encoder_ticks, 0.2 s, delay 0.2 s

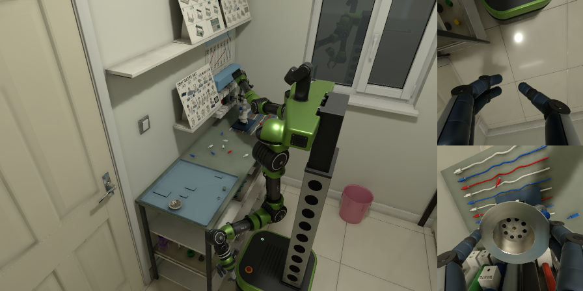R joints 40 65 48 -42 -87 -128, 581 -763 1026, -6 -14 -99, 17 97 -15, 94, tips 0 -56 145, 12 55 146, -12 57 146. L joints 58 -17 114 -40 -103 -86, 160 477 676, 0 0 -100, -94 35 0, 26, tips 0 22 146, 12 -21 146, -12 -21 146. Torso joints 518. Base. Camera -163 1215 1980, 37 -74 -56, -90 -44 0
2503,2791,2595,1574,1063,587,94,0,-56,145,12,55,146,-12,57,146,2708,1860,3349,1588,872,1068,26,0,22,146,12,-21,146,-12,-21,146,518,0,0,2048

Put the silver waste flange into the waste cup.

2503,2789,2593,1574,1065,590,98,0,-58,145,12,58,146,-12,59,147,2707,1860,3349,1587,872,1069,26,0,22,146,12,-21,146,-12,-21,146,518,0,0,2048
